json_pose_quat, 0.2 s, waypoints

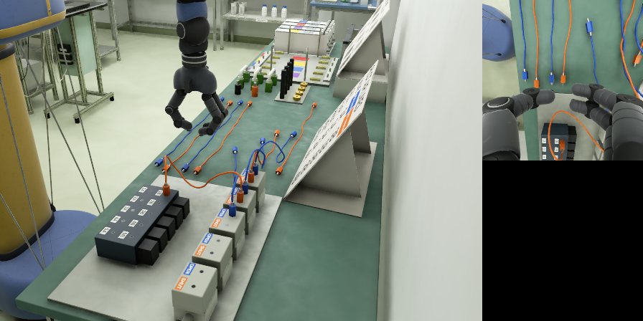R 805 -262 126, 0 0 -100, 100 -5 0, 24, tips 0 -24 159, 15 23 160, -15 23 160. Camera 1176 -1233 622, -22 84 -49, 97 26 2
{"arm": {"position": [0.805, -0.262, 0.126], "rotation": [0.000, -0.724, -0.690, 0.002], "gripper": 0.024, "thumb": [0.000, -0.024, 0.159], "index": [0.015, 0.023, 0.160], "middle": [-0.015, 0.023, 0.160]}}

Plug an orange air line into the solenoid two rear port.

{"arm": {"position": [0.805, -0.258, 0.079], "rotation": [0.000, -0.720, -0.694, -0.003]}}
